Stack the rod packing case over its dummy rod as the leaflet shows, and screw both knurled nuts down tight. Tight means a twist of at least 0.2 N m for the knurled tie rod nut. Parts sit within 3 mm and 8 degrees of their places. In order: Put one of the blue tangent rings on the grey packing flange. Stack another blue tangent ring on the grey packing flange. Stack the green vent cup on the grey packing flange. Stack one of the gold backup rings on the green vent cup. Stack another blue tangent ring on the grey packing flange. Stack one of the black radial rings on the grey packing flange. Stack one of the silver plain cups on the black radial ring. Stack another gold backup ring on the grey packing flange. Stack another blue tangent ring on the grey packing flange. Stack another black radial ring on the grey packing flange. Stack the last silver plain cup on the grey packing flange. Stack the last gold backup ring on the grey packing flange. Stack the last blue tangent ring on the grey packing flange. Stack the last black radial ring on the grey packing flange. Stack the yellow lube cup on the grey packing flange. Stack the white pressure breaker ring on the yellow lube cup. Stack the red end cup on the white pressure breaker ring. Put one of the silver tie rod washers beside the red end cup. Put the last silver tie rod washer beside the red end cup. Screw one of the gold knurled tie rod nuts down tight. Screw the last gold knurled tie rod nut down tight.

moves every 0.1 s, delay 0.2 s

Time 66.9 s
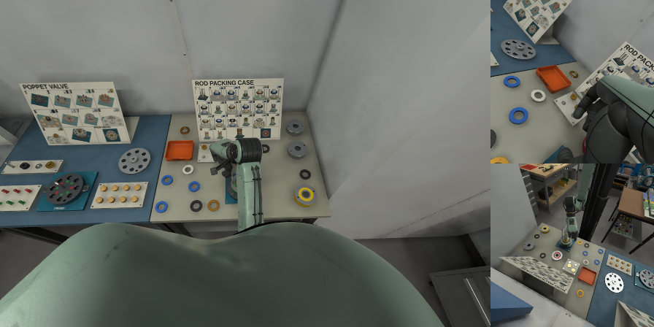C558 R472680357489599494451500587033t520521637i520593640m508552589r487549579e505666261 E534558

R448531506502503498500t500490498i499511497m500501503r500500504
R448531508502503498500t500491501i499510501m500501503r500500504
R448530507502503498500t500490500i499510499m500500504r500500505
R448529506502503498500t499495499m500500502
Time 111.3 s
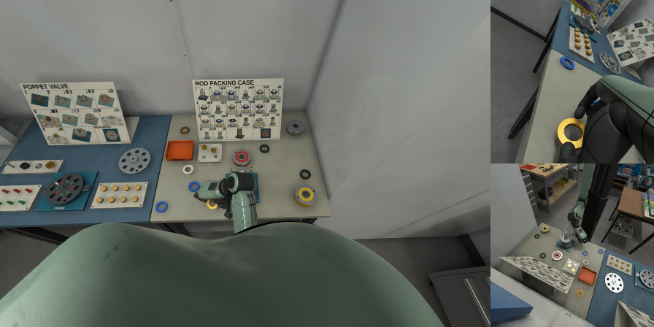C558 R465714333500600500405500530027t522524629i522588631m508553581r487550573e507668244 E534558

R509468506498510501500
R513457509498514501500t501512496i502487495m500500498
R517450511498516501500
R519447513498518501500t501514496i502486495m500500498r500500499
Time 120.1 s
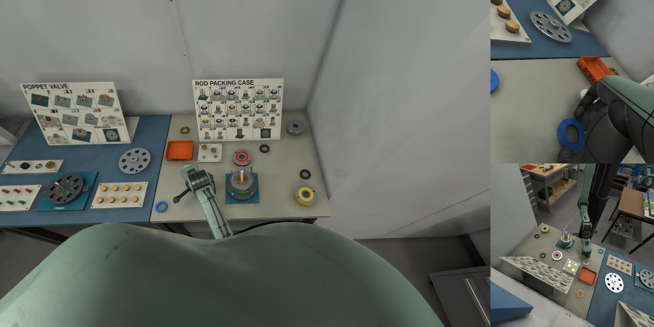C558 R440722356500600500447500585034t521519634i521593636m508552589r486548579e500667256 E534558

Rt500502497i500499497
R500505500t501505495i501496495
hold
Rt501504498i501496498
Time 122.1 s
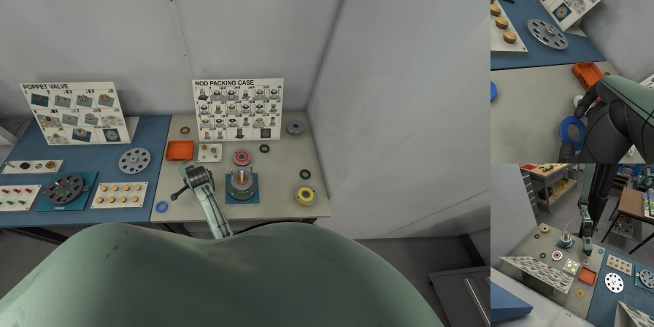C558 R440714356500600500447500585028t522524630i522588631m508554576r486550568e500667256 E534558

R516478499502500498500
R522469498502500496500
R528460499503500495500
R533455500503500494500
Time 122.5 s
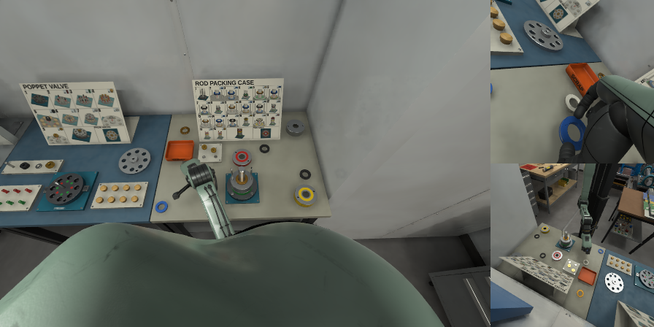C558 R447705355503600503447499585028t522524630i522588631m508554576r486551568e501667255 E534558

R535454499503500494500
R536454498503500494500
R538456498503500494500
R540459498503500494500
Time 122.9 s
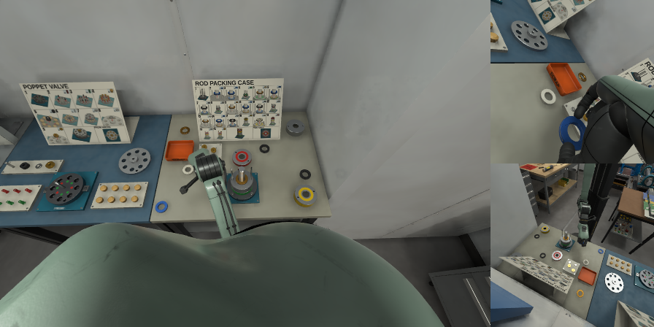C558 R460687355510599508447498584028t522524630i522588631m508554576r486551568e502667254 E534558

R543468498503500493500
R545478498503500493500
R543493499503500494500
R538506499503500495500
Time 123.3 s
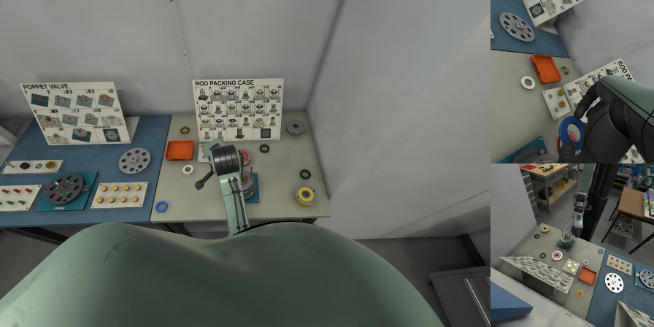C558 R481671354519597515446498584028t522524630i522588631m508554576r486551568e504667256 E534558

R528514499
R516516500501500498500
R507515500
R502510500
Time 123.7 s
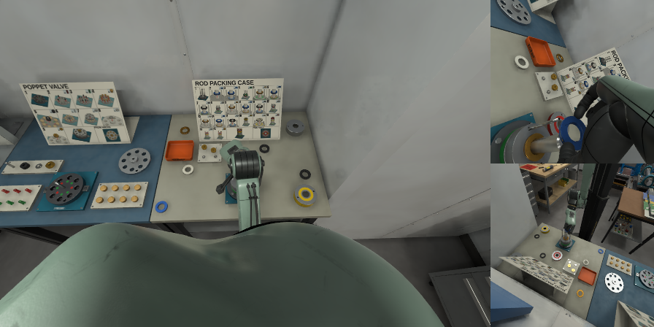C558 R493674354523596517446498584028t522524630i522588631m508554576r486551568e506668252 E534558

hold
hold
hold
R500506499
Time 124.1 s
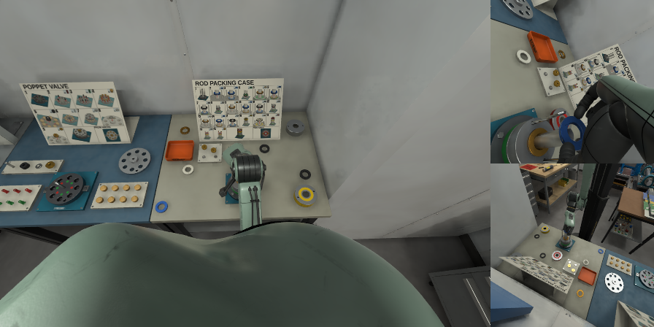C558 R494678354524595518446498584028t522524630i522588631m508554576r486551568e507668248 E534558

R501511499
R503508501498500502500
R506503503496500506500
R505502504494500510500
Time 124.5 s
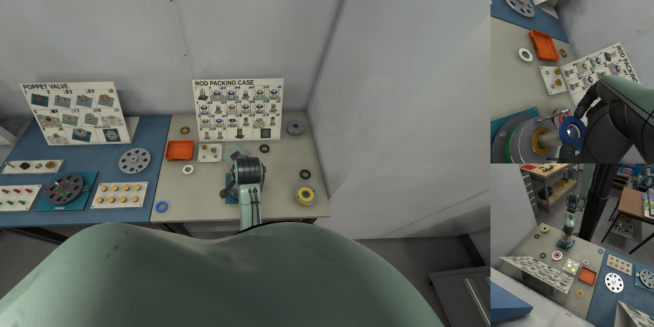C558 R495681354523596517446499584028t522524630i522588631m508554576r486551568e507668248 E534558

R504503503492500514500
R504503502490500516500
R503504501490500516500
R501506501494501510500t499515495
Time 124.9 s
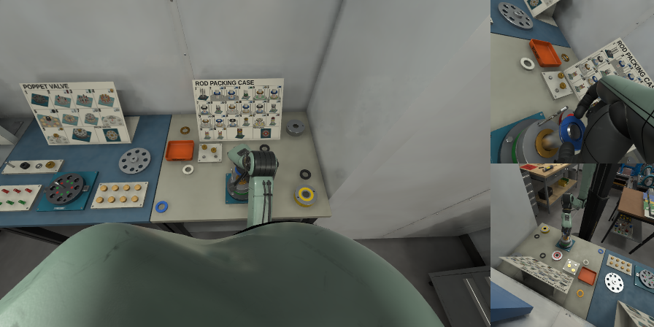C558 R496682355507600507446498584028t523524630i523588631m508554576r486551568e508668252 E534558

R499507500
R499504499
hold
hold
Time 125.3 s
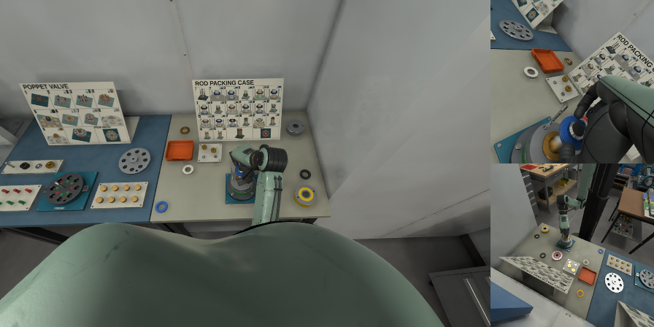C558 R495685355495600500447498585028t522524630i523588631m508554576r486551568e509667256 E534558

hold
R500502500497500503500
R501504501495499507500
R502508501492500513500
R503512502489500518500
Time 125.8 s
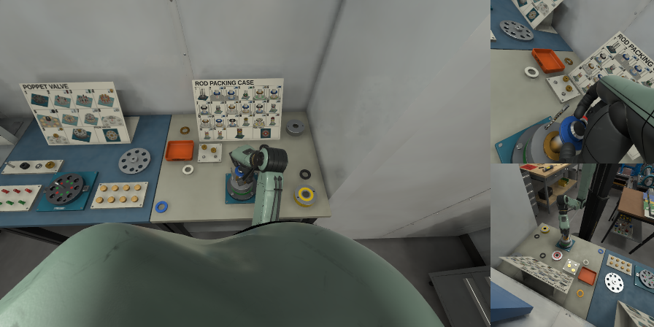C558 R495685355492600497447498585028t521524630i522588631m508554576r486551568e509667258 E534558

R503517502488500520500
R504521502488500520500
R503525502488500519500
R502522502490501516500
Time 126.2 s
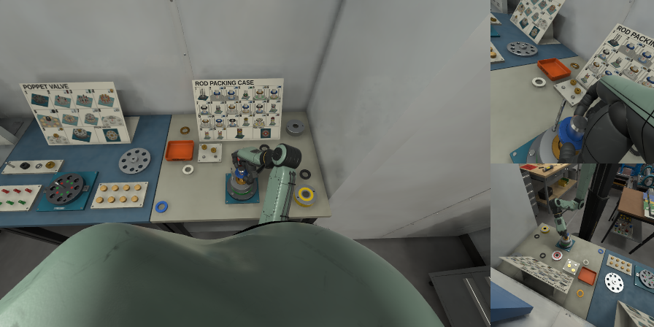C558 R495689355470594483447498585028t522524630i523588631m508554575r486551568e512666263 E534558

R502516501493501511500
R501509501496501506500
R500504501
R500501501500500500500
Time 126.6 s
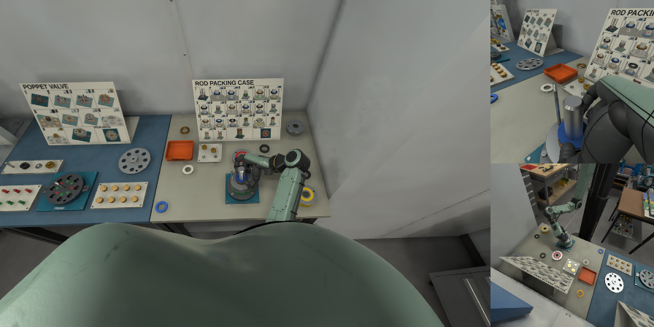C558 R495698354448580470447498585028t522524630i523588631m508554576r486551568e515665267 E534558

R500500500
hold
Rt501512497i502489496
Rt500504499i500496499
Rt500499500i500501500
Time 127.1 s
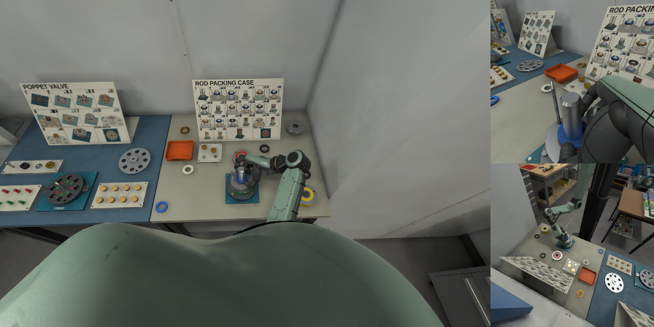C558 R495699355447579469448498585028t522524630i523588631m508554576r486551568e516665268 E534558

hold
Rt500498500
Ri500502500
Rt499496503i499504502
Rt496494508i498505507m500499504r500499503
Rt495492513i498505511m500498508r500498507
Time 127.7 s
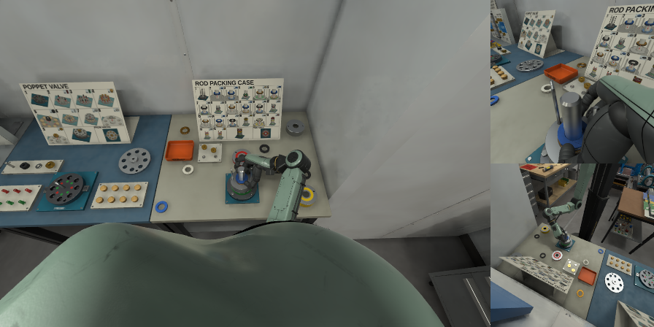C558 R495699355447579469448498585030t522522630i523589631m508554576r486551568e516665268 E534558

Rt497497509m500498509r500497508
Rt500499505i499504506m500500507r500498508
Rt500497501m499501506
Rt498498500i499502501r500500503
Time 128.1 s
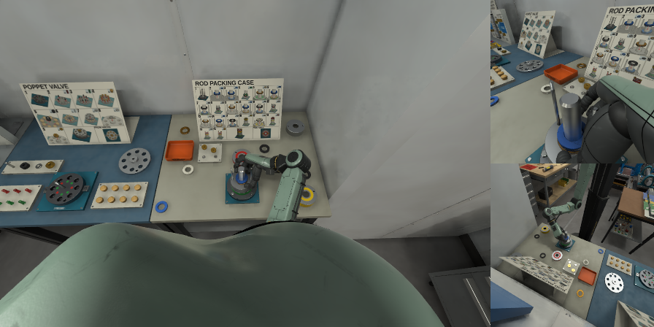C558 R495698355447579469448498585037t519517642i520596642m508551584r486548575e516664268 E534558

R498502499
R499500498t498498500m500500501
R499497498502500498500t499497500r500500501
R499493499504500494500
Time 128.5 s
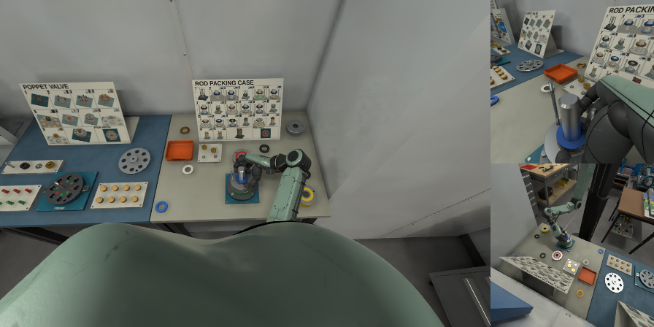C558 R495698355447579469448499585039t519517641i519598644m507552589r486548579e516664268 E534558

R498485499508500488500t501498501
R497479498511500483500
R496476497513500479500
R497475497514500477500
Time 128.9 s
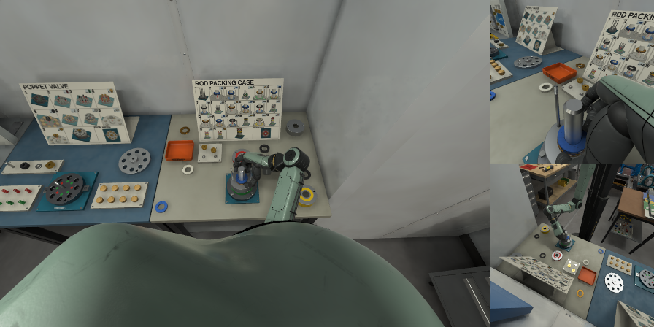C558 R495694354458588476447498585042t519514642i519598644m508552589r486548580e513666264 E534558

R499473498513500479500
R502474498510502484500t500502497i500498497
R514480502506507489500t501505493i501496494
R527489507502512494500t501506499i501494499m500500499r500500499
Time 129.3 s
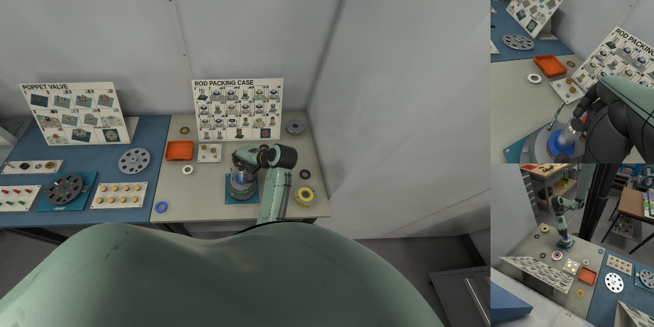C558 R496683355488599495448498585042t519514643i519598644m508552590r486548580e509667258 E534558

R540502512501517498500t500500498i500500498m501500500r500501500
R548514513500521499500t500501500i500499500
R550522512499523498500t500507497i501493497m500500498r500500498
R550526512500524498500t501501497i501499497m499500500r500499500
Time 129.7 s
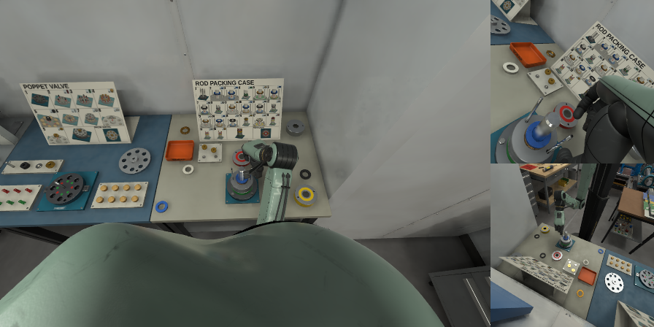C558 R510681359495600500467498594036t520519639i520594640m508552589r486549580e511667258 E534558

R550529511500524498500t500502499i500498499m500500499r500500499
R550530511500524498500t500496498i500504498m500500502r500500501
R550530513500524498500m500500501
R550530513500524498500
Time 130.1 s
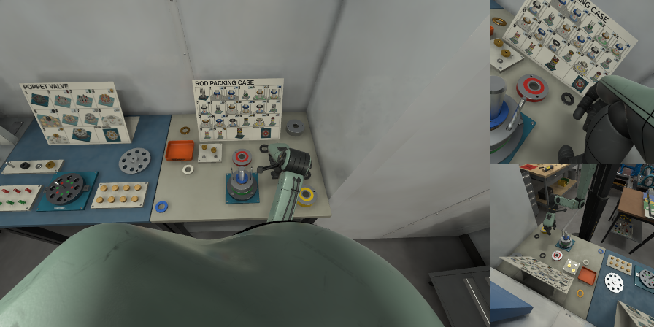C558 R530690363497600500498500600031t520521636i521591637m508552589r486548579e512667258 E534558

R550530513500525498500
R549529512500524498500
R543526511500521498500
R536523509500518498500
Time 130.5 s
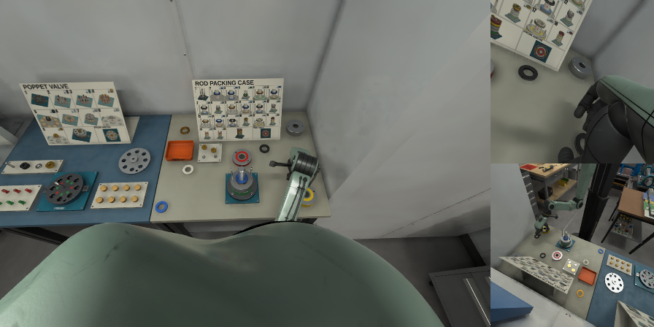C558 R554705370498600500539501592035t520519635i521593636m508552590r486548579e516666263 E534558

R526517506500513498500
R516512504500509498500
R507506502
hold
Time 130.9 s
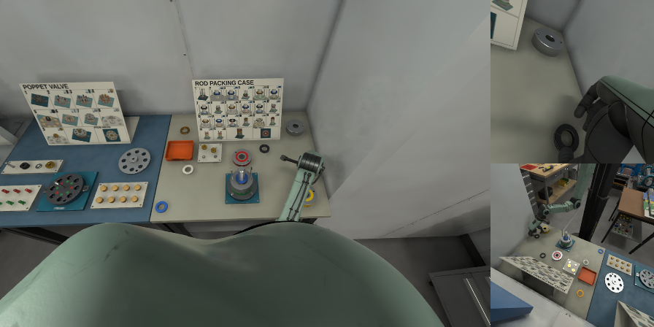C558 R568713373499600500558501582035t520519635i521593636m508552590r486548579e518664268 E534558

hold
R500500500
R500501500
R500507500
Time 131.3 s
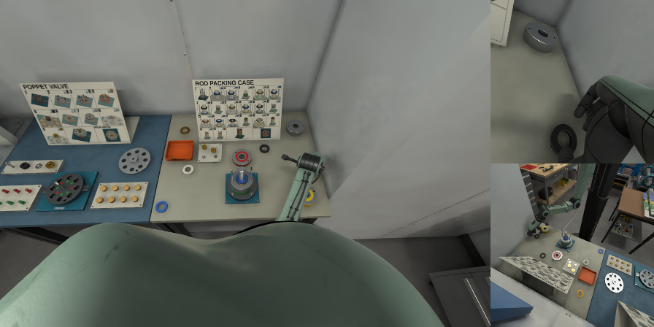C558 R570715373500600500561500579035t520519635i521593636m508552590r486548579e519664269 E534558

R500513499
R500515499
R500514499
R500511499
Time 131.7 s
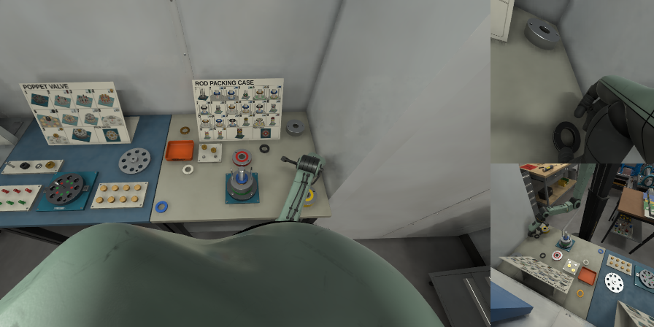C558 R570719373500600500561500579035t520519635i521593636m508552590r486548579e519664268 E534558

R500508499
hold
R499504500
Rt502504495i501496495
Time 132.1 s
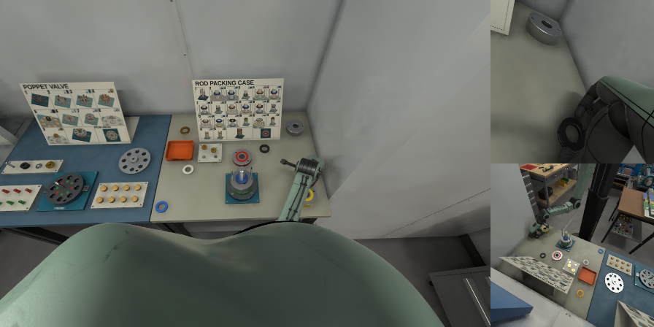C558 R570722373501600500561500579035t520519634i521593636m508552590r486548579e519664269 E534558

R500504500500500501500t502505495i501495495
R500503500i501495496
Rt500499501i500501500
Rt500503502i501495500m500500498r500500499
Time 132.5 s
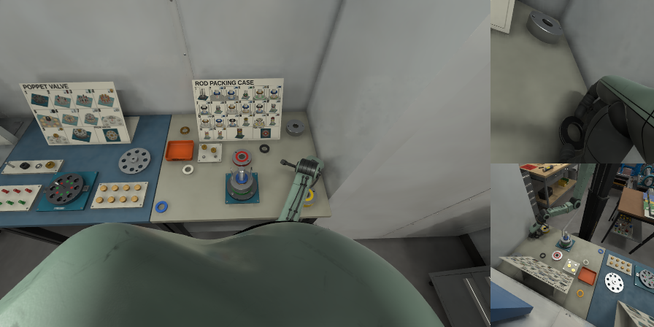C558 R570723373500600500561500579029t522523630i522589631m508552590r486548579e519664268 E534558

Rt500510500i502489498m500500496r500500496
Rt501515497i502485495
Ri502487496m500500496r500500496
R500499500t501516493i502485494m500500496r500500497
